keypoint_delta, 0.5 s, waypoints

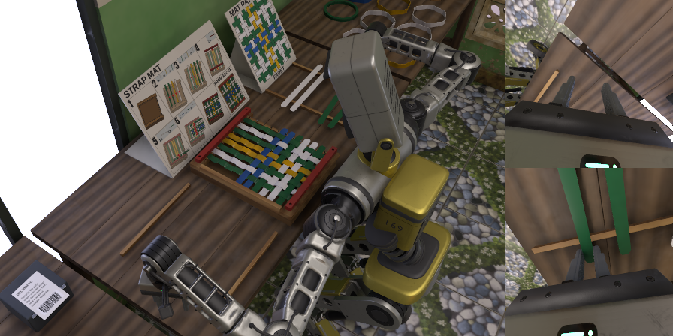R 392 1188 1410, 0 100 -1, -83 0 56, 18. L -178 1100 544, 0 100 0, -99 0 11, 50. Base. Camera 1206, 0 76 65, 100 0 0

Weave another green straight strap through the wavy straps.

R496482499497500505504500499 B500500500
